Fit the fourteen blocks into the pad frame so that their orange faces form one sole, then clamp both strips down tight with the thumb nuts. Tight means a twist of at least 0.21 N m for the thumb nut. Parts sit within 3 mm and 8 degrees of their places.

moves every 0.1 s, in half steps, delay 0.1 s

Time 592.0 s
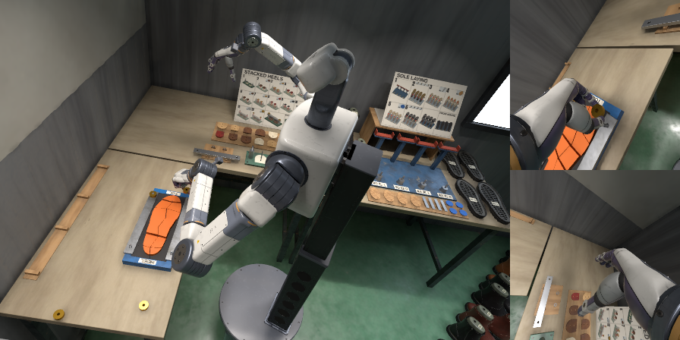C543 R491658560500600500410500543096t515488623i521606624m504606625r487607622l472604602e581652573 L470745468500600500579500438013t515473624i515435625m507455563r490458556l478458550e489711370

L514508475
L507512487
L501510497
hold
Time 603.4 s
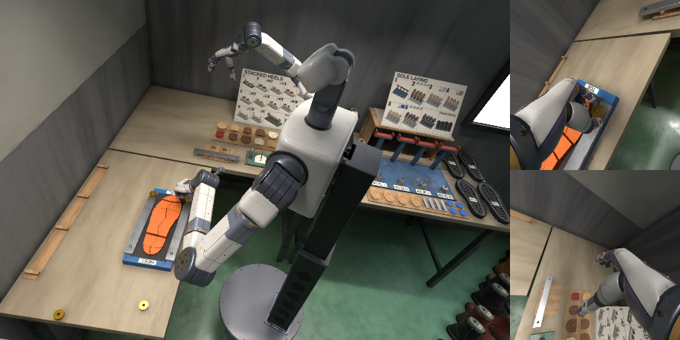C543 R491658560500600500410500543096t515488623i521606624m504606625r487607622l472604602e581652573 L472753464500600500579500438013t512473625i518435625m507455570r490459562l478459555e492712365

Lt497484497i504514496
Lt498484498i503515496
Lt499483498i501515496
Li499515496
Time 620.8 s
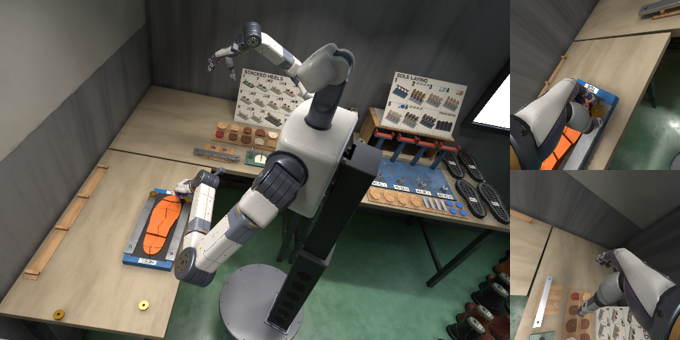C543 R491658560500600500410500543096t515488623i521606624m504606625r487607622l472604602e581652573 L472753464500600500579500438013t512473625i517435626m507455570r490459562l478459555e492712365

Lt497486497i504514496
Lt498485498i504514496
Lt499484498i503515496
Lt501484498i501515496
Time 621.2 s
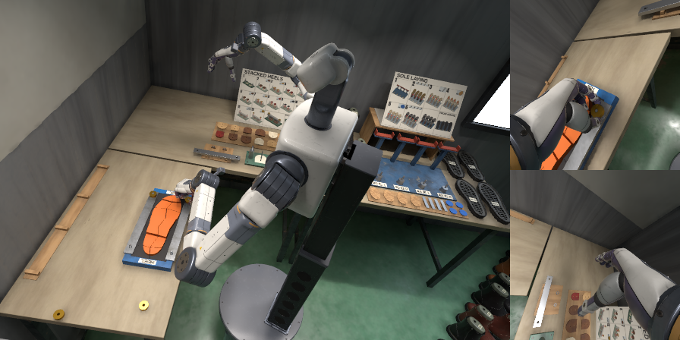C543 R491658560500600500410500543096t515488623i521606624m504606625r487607622l472604602e581652573 L472753464500600500579500438008t505470624i525438625m507455570r490459562l478459555e492712365

Lt502485498
Lt497499500i502501500
Lt496503500i504498500
Li503497500
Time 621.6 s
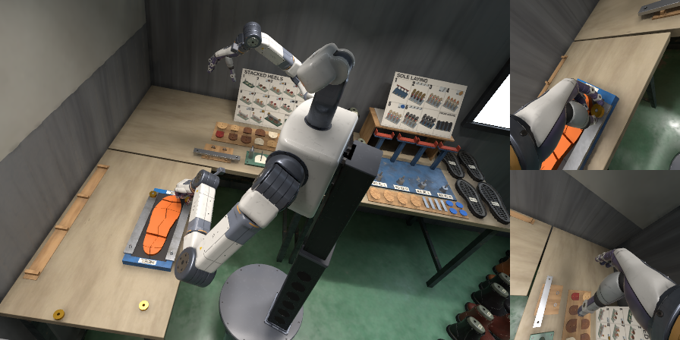C543 R491658560500600500410500543096t515488623i521606624m504606625r487607622l472604602e581652573 L472753464500600500579500438004t499467624i530441625m507455570r490459562l478459555e492712365

Lt502506500i498494500
Lt509508500i490492500
Lt515508500i486493500
Lt513504500i487497500
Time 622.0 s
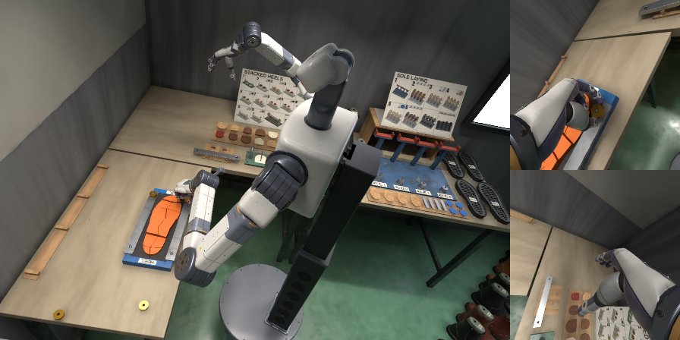C543 R491658560500600500410500543096t515488623i521606624m504606625r487607622l472604602e581652573 L472753464500600500579500438015t504474624i525433625m507455570r490459562l478459555e492712365

Lt508498499i493503499
Lt504491499i498510498
Lt502487498i501513497
Lt499488498i502513497
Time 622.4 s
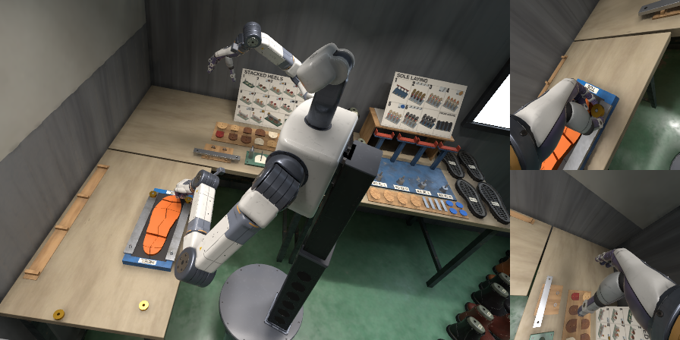C543 R491658560500600500410500543096t515488623i521606624m504606625r487607622l472604602e581652573 L472753464500600500579500438013t515473624i515435625m507455570r490459562l478459555e492712365

Lt498488498
Lt497488498i503512497
Lt497487497i504513496
Lt497486497i505514496
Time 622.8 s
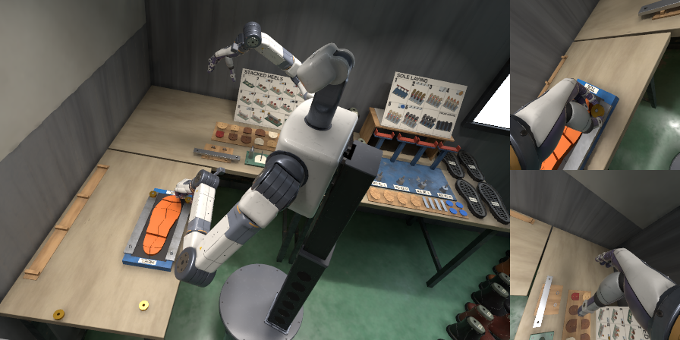C543 R491658560500600500410500543096t515488623i521606624m504606625r487607622l472604602e581652573 L472753464500600500579500438012t511472625i518435625m507455570r490459562l478459555e492712365

Lt497485497i504514496
Lt498485498i503515496
Lt499484498i501515496
Li500514496
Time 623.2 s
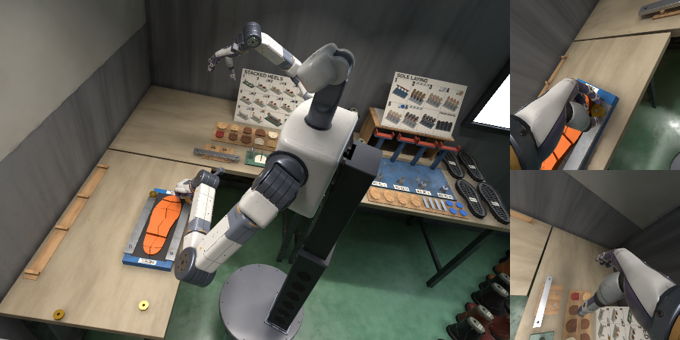C543 R491658560500600500410500543096t515488623i521606624m504606625r487607622l472604602e581652573 L472753464500600500579500438006t503469624i527439625m507455570r490459562l478459555e492712365

Lt497498500i503503500
Lt496501500i504499500
Lt496502500i504498500
Lt500504500i500496500
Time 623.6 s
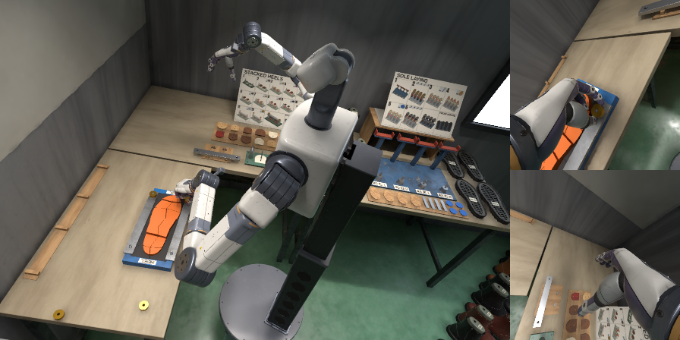C543 R491658560500600500410500543096t515488623i521606624m504606625r487607622l472604602e581652573 L472753464500600500579500438006t498469624i532440625m507455570r490459562l478459555e492712365

Lt507507500i494493500
Lt513508500i487492500
Lt515506500i486494500
Lt510501500i490500500
